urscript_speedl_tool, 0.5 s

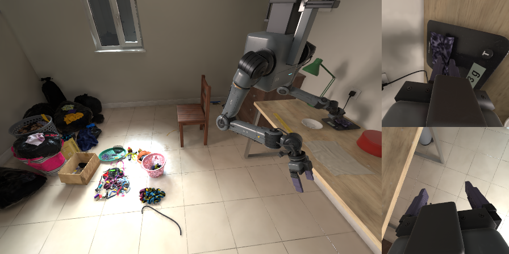R 524 664 450, 34 82 -45, -80 0 -60, 94. L 1208 759 1095, 72 69 8, -69 72 -8, 18. Base. Camera 1607, 0 60 80, 100 0 0

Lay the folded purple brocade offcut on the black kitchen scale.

speedl(in_tool([0.000, 0.000, 0.000, 0.00, 0.00, 0.00]), a=5) # right
rq_move(0) # right
speedl(in_tool([0.000, -0.005, -0.040, -0.24, 0.00, 0.00]), a=5) # left
rq_move(206) # left
set_base([0.000, 0.000, 0.000])
